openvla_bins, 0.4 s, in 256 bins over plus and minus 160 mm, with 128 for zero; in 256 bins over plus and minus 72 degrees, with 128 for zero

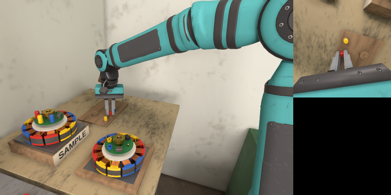R -157 62 736, -6 91 41, -98 2 -19, 12. Base. Camera 408, 6 -91 -42

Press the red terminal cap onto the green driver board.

137 102 93 128 128 128 0 128 128 128
